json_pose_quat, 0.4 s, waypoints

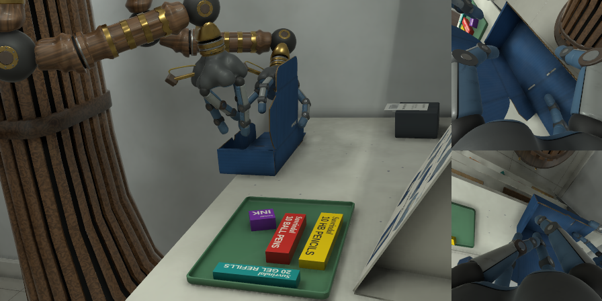R 414 -24 932, 11 13 -99, 35 92 16, 0, tips 0 27 161, 33 6 189, -1 35 190, -33 4 190. L 447 206 871, 2 -71 -71, -100 3 -6, 152, tips 0 86 178, 85 0 179, 0 -85 179, -78 0 177. Base. Camera 837 -1153 1254, -35 89 -30, 94 34 -9
{"right": {"position": [0.414, -0.024, 0.932], "rotation": [0.042, 0.180, 0.980, 0.075], "gripper": 0.000, "thumb": [0.000, 0.027, 0.161], "index": [0.033, 0.006, 0.189], "middle": [-0.001, 0.035, 0.190], "ring": [-0.033, 0.004, 0.190]}, "left": {"position": [0.447, 0.206, 0.871], "rotation": [0.256, 0.634, -0.672, 0.284], "gripper": 0.152, "thumb": [0.000, 0.086, 0.178], "index": [0.085, 0.000, 0.179], "middle": [0.000, -0.085, 0.179], "ring": [-0.078, 0.000, 0.177]}, "base": [0.000, 0.000, 0.000]}

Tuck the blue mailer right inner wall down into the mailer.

{"right": {"position": [0.435, 0.020, 0.900], "rotation": [0.011, 0.051, 0.995, 0.082], "thumb": [0.000, 0.029, 0.159], "index": [0.032, 0.006, 0.189], "middle": [-0.001, 0.033, 0.190]}, "left": {"position": [0.444, 0.205, 0.859], "rotation": [0.272, 0.632, -0.663, 0.295], "gripper": 0.150, "thumb": [0.000, 0.085, 0.179], "ring": [-0.126, 0.003, 0.167]}}
